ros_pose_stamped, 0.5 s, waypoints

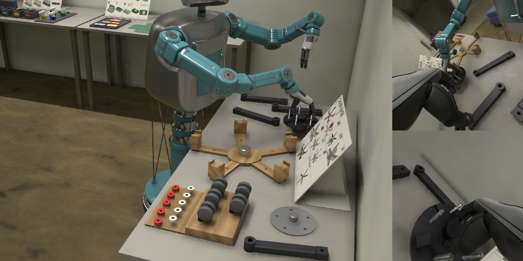R 594 78 86, 1 0 -100, 92 38 1, 40, tips 15 17 124, 24 72 125, 7 73 125. L 473 345 244, 0 0 -100, -26 96 0, 60, tips 15 -10 124, 21 -84 125, 4 -85 125. Base. Camera 1232 -1697 941, -50 73 -46, 82 57 2
right_pose: {position: {x: 0.5942, y: 0.0785, z: 0.0861}, orientation: {x: 0.555, y: 0.832, z: 0.002, w: 0.002}}
right_gripper: {position: 0.0401}
right_thumb: {thumb_x: 0.0151, thumb_y: 0.0174, thumb_z: 0.1244}
right_index: {index_x: 0.0237, index_y: 0.0724, index_z: 0.1253}
right_middle: {middle_x: 0.0066, middle_y: 0.0726, middle_z: 0.1254}
left_pose: {position: {x: 0.4725, y: 0.3448, z: 0.2439}, orientation: {x: -0.133, y: 0.991, z: -0.001, w: 0.000}}
left_gripper: {position: 0.0596}
left_thumb: {thumb_x: 0.0153, thumb_y: -0.0097, thumb_z: 0.1241}
left_index: {index_x: 0.0211, index_y: -0.0841, index_z: 0.1253}
left_middle: {middle_x: 0.0042, middle_y: -0.0845, middle_z: 0.1253}
base: {forward: 0.0000, left: 0.0000, turn_left: 0.000}

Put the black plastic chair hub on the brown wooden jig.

right_pose: {position: {x: 0.5455, y: -0.0905, z: 0.1360}, orientation: {x: 0.555, y: 0.832, z: 0.002, w: 0.001}}
right_gripper: {position: 0.0256}
right_thumb: {thumb_x: 0.0170, thumb_y: 0.0442, thumb_z: 0.1183}
right_index: {index_x: 0.0219, index_y: 0.0587, index_z: 0.1222}
right_middle: {middle_x: 0.0063, middle_y: 0.0589, middle_z: 0.1211}
left_pose: {position: {x: 0.4724, y: 0.3446, z: 0.2442}, orientation: {x: -0.133, y: 0.991, z: -0.001, w: 0.000}}
left_gripper: {position: 0.0598}
left_thumb: {thumb_x: 0.0150, thumb_y: -0.0093, thumb_z: 0.1241}
left_index: {index_x: 0.0211, index_y: -0.0837, index_z: 0.1253}
left_middle: {middle_x: 0.0042, middle_y: -0.0847, middle_z: 0.1253}
base: {forward: -0.0002, left: -0.0002, turn_left: 0.000}
